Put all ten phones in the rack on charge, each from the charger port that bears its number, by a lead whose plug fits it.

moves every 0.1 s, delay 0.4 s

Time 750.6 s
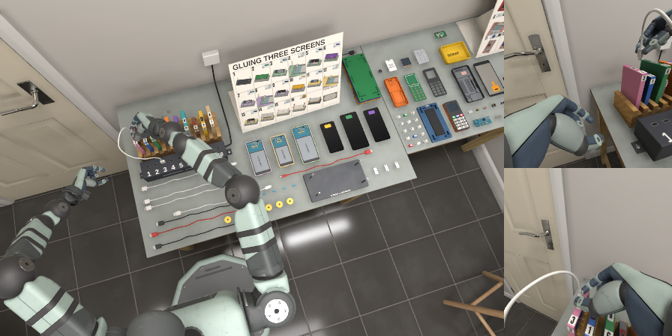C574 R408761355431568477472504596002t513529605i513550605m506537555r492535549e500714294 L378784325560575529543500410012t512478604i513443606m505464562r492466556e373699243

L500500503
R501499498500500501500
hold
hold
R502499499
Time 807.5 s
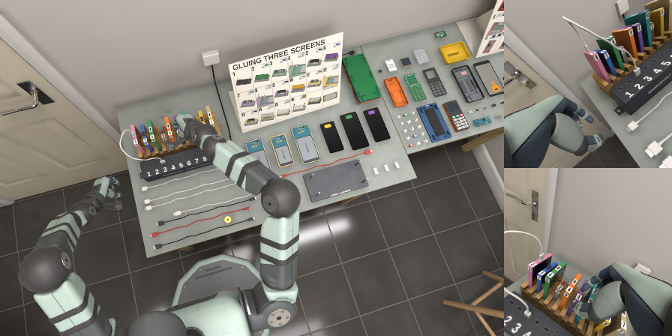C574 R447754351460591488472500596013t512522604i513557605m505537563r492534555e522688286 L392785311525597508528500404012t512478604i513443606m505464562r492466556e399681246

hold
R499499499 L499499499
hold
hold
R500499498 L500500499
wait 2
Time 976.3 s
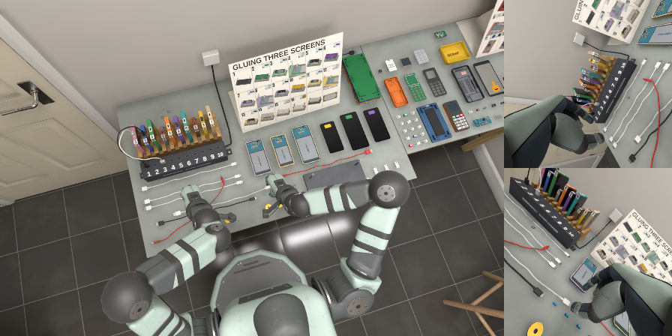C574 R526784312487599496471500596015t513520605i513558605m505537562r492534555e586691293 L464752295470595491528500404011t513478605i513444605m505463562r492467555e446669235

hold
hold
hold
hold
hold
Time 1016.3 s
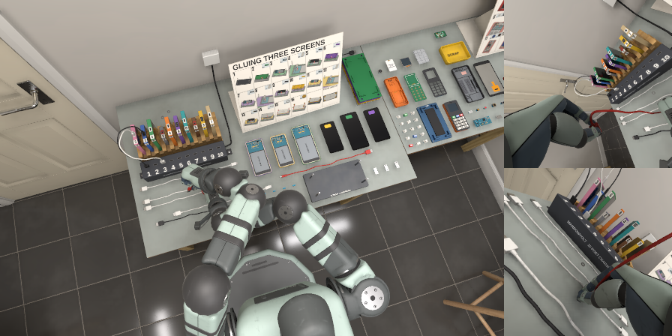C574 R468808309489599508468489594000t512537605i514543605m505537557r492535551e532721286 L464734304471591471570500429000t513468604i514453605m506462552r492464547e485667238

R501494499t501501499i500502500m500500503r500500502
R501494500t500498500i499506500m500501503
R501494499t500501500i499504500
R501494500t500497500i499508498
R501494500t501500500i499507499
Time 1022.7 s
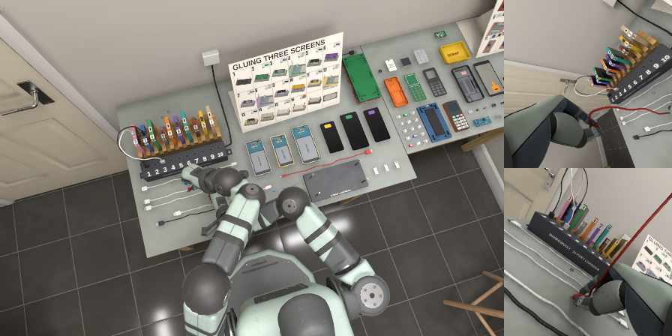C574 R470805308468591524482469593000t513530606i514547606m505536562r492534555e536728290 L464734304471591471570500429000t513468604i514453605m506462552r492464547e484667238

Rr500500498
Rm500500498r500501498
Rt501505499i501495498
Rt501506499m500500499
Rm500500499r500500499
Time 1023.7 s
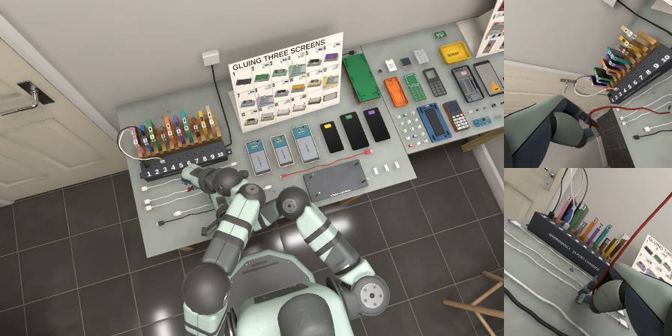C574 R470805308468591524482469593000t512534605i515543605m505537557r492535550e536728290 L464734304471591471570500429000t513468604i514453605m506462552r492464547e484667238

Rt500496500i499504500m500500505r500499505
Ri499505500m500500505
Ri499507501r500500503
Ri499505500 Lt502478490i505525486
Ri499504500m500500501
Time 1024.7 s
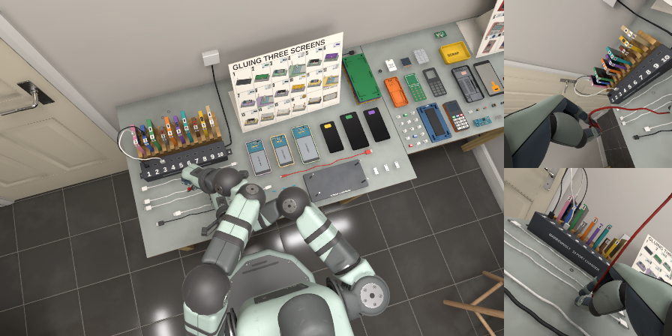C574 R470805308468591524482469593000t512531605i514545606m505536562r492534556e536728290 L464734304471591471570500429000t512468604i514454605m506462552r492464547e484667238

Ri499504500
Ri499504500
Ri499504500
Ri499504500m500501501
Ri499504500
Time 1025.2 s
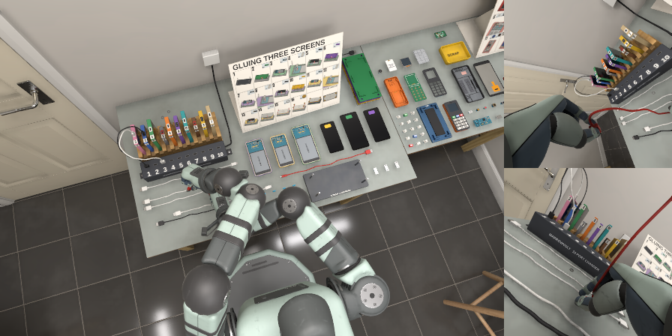C574 R470805308468591524482469593000t512531605i514545606m505536562r492534556e536728290 L464734304471591471570500429000t511468604i514454605m506462552r492464547e484667238

Ri499504499
hold
Ri500503499
Ri500502500m500499499
Rt500499500 Lt506478490
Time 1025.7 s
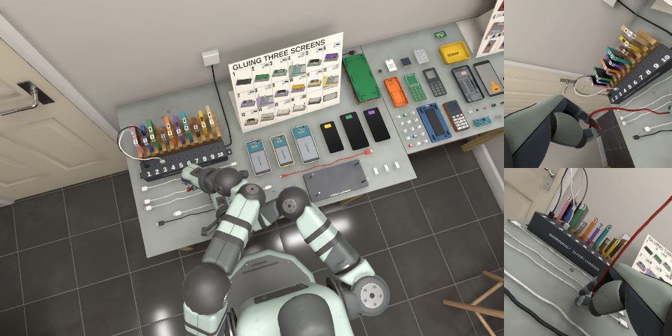C574 R470805308468591524482469593000t512531605i514546606m505537563r492534556e536728290 L464734304471591471570500429000t511468604i514454605m506462552r492464547e484667238

Rt500495500i499504500
hold
hold
Rt500499500i500501500
Rt501497500i500503500
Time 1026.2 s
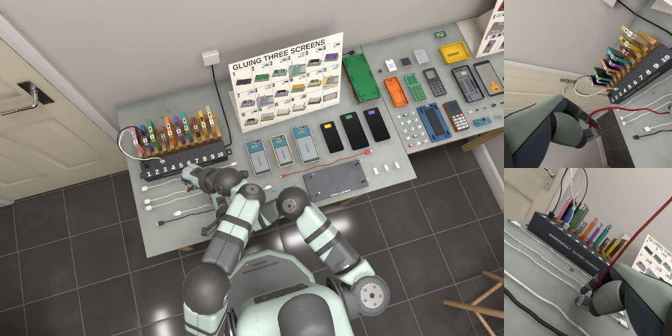C574 R470805308468591524482469593001t512529605i513549605m505537562r492534556e536728290 L464734304471591471570500429000t512468604i514454605m506462552r492464547e484667238

Rt501495500i500506500
Rt500495500
hold
hold
hold
Rt500496500i500503500
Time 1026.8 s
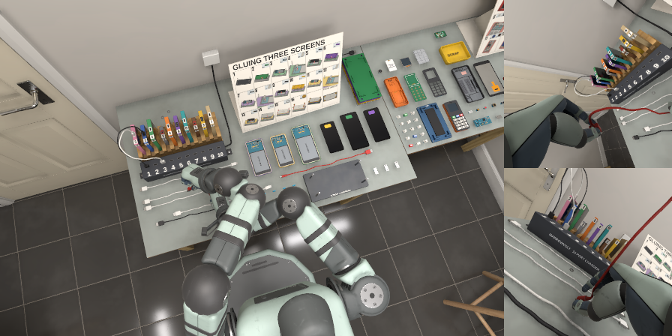C574 R470805308468591524482469593012t513522605i513557605m505536562r492534556e536728290 L464734304471591471570500429000t512468604i514454605m506462552r492464547e484667238

Rt500495500i500505500
hold
hold
Lt507478490i505524487
hold
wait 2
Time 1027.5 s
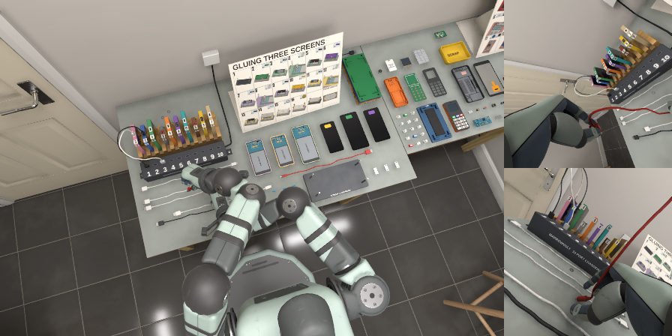C574 R470805308468591524482469593020t512517605i513562605m505536562r492534556e536728290 L464734304471591471570500429000t512468604i514454605m506462552r492464547e484667238

Lt501477489i505523487
hold
hold
Lt499477490
hold
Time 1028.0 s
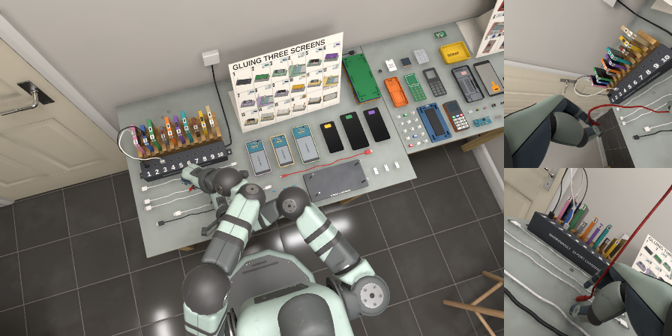C574 R470805308468591524482469593021t512516605i513563605m505536562r492534556e536728290 L464734304471591471570500429000t518469604i514455605m506462552r492464547e484667238

hold
R502499500
R504498500 Lt498477489
R506497501
R507496501
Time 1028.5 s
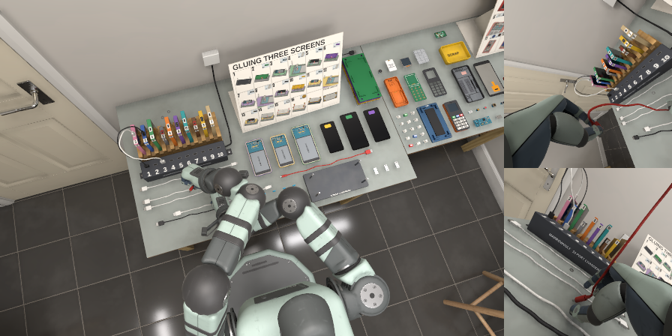C574 R470805308468591524482469593021t512516605i513563605m505536562r492534556e536728290 L464734304471591471570500429000t517469604i514455605m506462552r492464547e484667238

R507495501
R507494501
R506493500
R506492501
R505492500
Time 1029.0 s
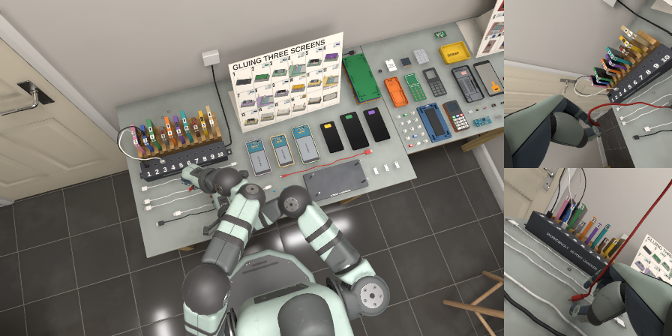C574 R473804309468591524482469593021t512516605i513563605m505536562r492534556e538727291 L464734304471591471570500429000t515469604i514455605m506462552r492464547e484667238

R504492500
R503493500
R502494500
hold
hold
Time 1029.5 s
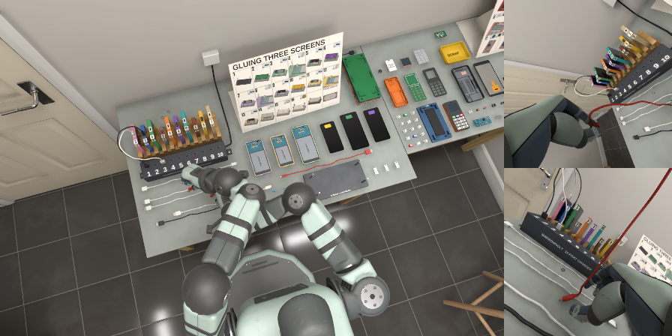C574 R475801310468591524482469593021t512516605i513563605m505536562r492534556e540724293 L464734304471591471570500429000t514469604i514455605m506462552r492464547e484667238

hold
Rt500499500i500501500m500500501
Rt500493501i501508501m499501510
Rt500484501i503517501m499512529
Rt500478499i505520500m499532539
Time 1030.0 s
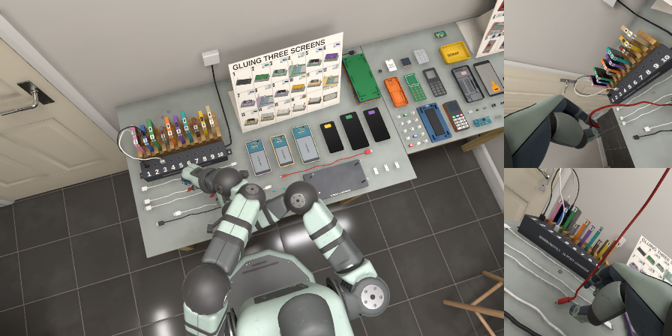C574 R476799310468591524482469593021t512516605i513563605m505536562r492534556e540723293 L464734304471591471570500429000t513469604i514455605m506462552r492464547e484667238

Rt500480498i503517498m500548531
Ri504510498m501538514
Rm501523502
Rm501510499
hold
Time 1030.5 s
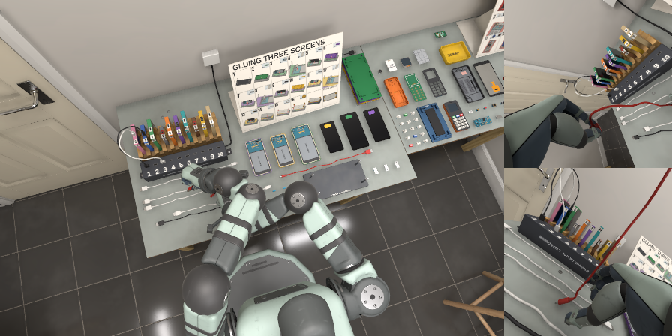C574 R476799310468591524482469593058t512498605i517583606m504556599r492534556e540723293 L464734304471591471570500429000t512469604i514455605m506462552r492464547e484667238

Rt500502501i500498501m500500499
Rt500501501i500499501m500499500
R501499499498499501500t500503501
R502500499497499502500t500503501i500497501m500497500
R502500499496498503500t500505501i500499500m500498500
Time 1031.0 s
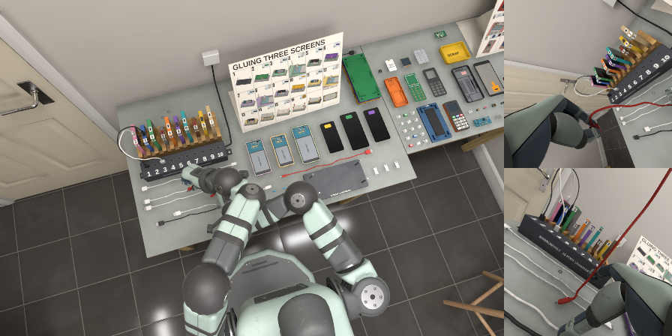C574 R476799310468591524482469593081t512490603i520589604m505589605r492534556e540723293 L464734304471591471570500429000t512469604i514455605m506462552r492464547e484667238

R502501499495498503500t500509502i500498501m500496501r500500498
R501501499494498503500t500503500i500499500m500498500r500499500
R500501499493497503500t500503499i501497499m500496500 Lt504476489
R500502499493497503500t500501499i501494499m500496499r500500501
R501502500493498504500t500503500i500491500m500493500
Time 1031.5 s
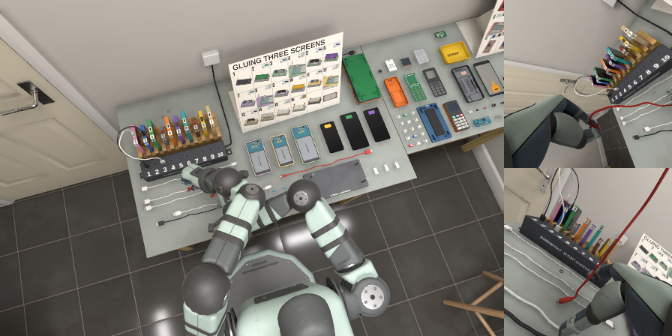C574 R476799310465592519481473594077t512495605i519584606m505586605r492534555e544722295 L464734304471591471570500429000t512469604i514455605m506462552r492464547e484667238

R501502499493498504500t500505500i500496500
R500502500493497504500t500508500i500496500m500493500
R500502500493497503500t500509500i500497500m500495500
R500503500494497503500t500510500i500494500m500493500
R499504499494497504500t500504500i500491500
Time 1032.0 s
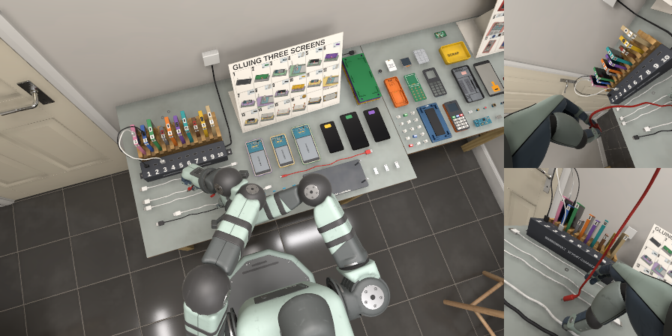C574 R476801310459591507479483596064t513500605i520576606m505578605r492534556e552721299 L464734304471591471570500429000t512469604i514455605m506462552r492464547e484667238

R499504499495498503500t500503500i500489500m500493500
R498503499497499502500t500503500i500496500
R496504499t500507500i500496500m500495500
R495505498t500504500i500495500m500495500
R495504497t500504500m500495500
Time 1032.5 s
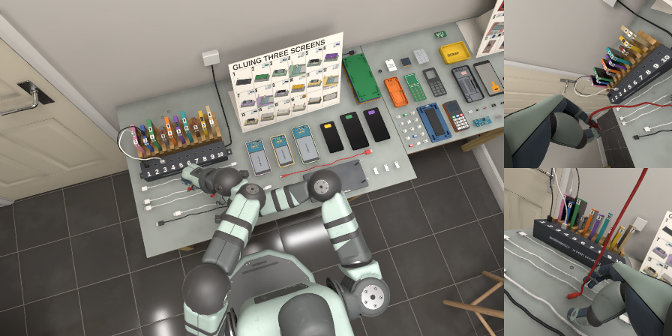C574 R475803310454588494474493596044t513511605i520567606m505569605r492534556e558722302 L464734304471591471570500429000t512469604i514455605m506462552r492464547e484667238

R497502498t500504500m500495500
R498501499t500503499i500498499m500499499
Rt501507499i500496499m500497499r500500498 Lt505475489i504522488
Rt500499500i500499500m501500500r499500500
Rt500503500i500499500m500498500r500500499
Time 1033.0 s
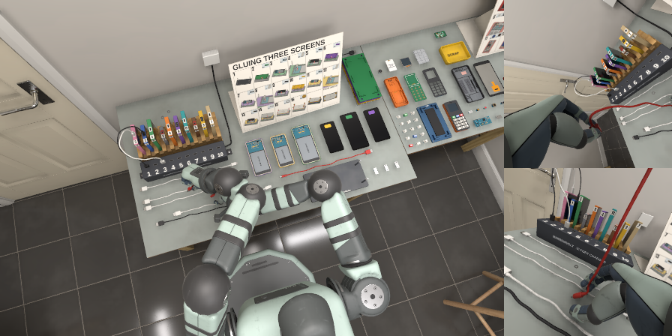C574 R473805309453588492474494596031t513517605i520559606m505562605r492534556e557724301 L464734304471591471570500429000t512469604i514455605m506462552r492464547e484667238

Rt500499500i500502500m500500501r500500501
Rm500499500
hold
Rm500499500
hold
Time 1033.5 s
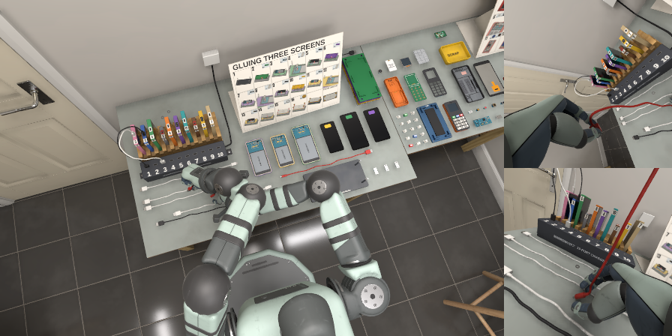C574 R473805309453588492474494596024t513521604i520556605m505559605r491534555e556724301 L464734304470591471570500429000t512469604i515455605m506462552r492464547e484667238

hold
Rt500501500i500499500m500498500
Rt500504500i500496500m500495500
Rm500495500
Rt500504500i500496500m500495500
Rt500503500i500496500m500495500 Lt506475488
Rt500503500i500496500m500495500
Rt500503500i500496500m500495500
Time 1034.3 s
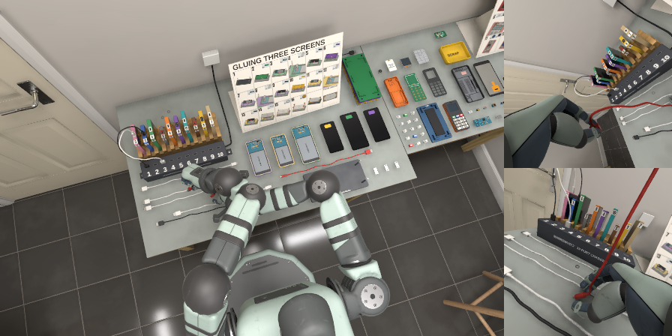C574 R473805309453588492474494596020t513523604i520556605m505554605r492534555e556724301 L464734304470591471570500429000t512469604i515455605m506462552r492464547e484667238

Rt500503500i500496500m500495500
Rt499503500i500496500m500495500
Ri500495500m500497499
Rt499499500i500495500m500500499
Rt500499500i500495500
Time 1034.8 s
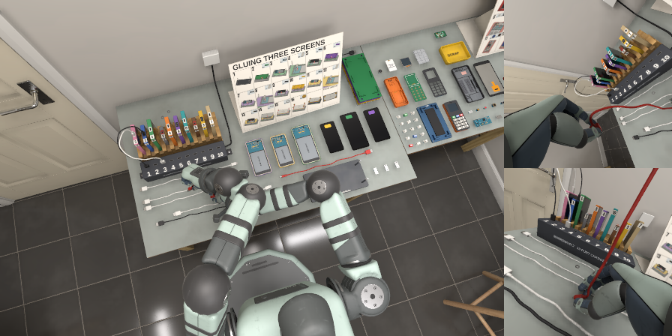C574 R473805309453588492474494596007t513528604i520549605m505546606r492534555e556724301 L464734304470591471570500429000t513469604i515455605m506462552r492464547e484667238

Rt500505499i499500499m500496499
Rt501510497i499499498m499494498r500500497
hold
Ri500498499m499494497
Rt499505499r500500498
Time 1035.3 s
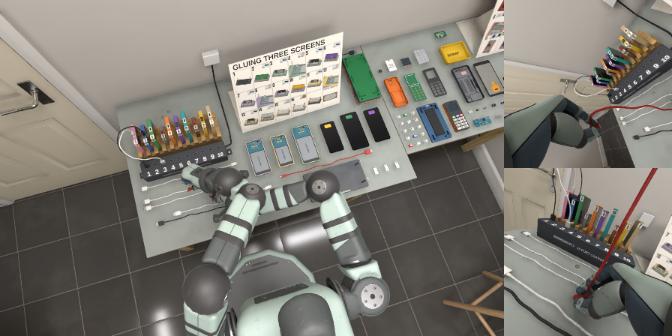C574 R473805309453588492474494596004t513528605i520543605m505545605r492534555e556724301 L464734304470591471570500429000t513469604i515455605m506462552r492464547e484667238

Rt499503499i500499500m500495498r500500498
Rr500500498
Rt498504499r500501498
Rt499506499i499499500
R501498499t499507498m500495497r500501498
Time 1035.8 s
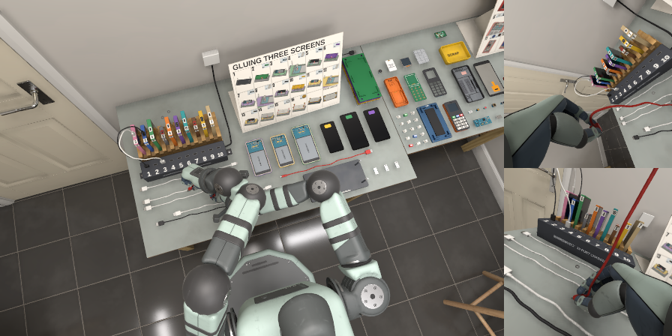C574 R473805309453588492474494596001t514530604i520543604m504544605r492534552e556724301 L464734304470591471570500429000t513469604i515455605m506462552r492464547e484667238

R501497499500500499500t499507498m500494497
R500497499500500496500i500498499r500501498
R498497498501500492500t498506498 Lt505476489i503521489
R498497498501500490500
R497497498501499489500
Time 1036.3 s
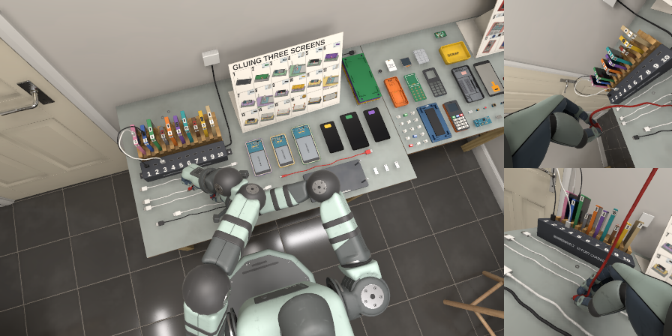C574 R473805309453588492474495596001t513530604i519543605m505544606r492535549e556724301 L464734304470591471570500429000t513469604i515455605m506462552r492464547e484667238

R498498499501499489500
R498498499502500489500e483499491
R497498499502500489500
R496499498501499489500
R496498498501499489500i499500500m500493497
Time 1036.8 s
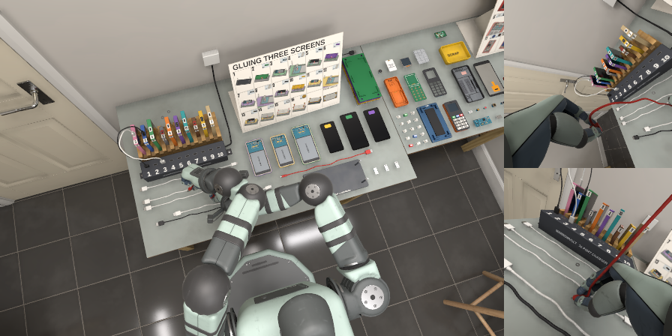C574 R472804309467594493472497596001t513530604i520542604m505544606r492536547e550721298 L464734304471591471570500429000t514469604i514454605m506462552r492464547e484667238

R496498498502500489500
R495498499502500489500
R495499499502500490500
R496499499502499490500
R497499499501499491500
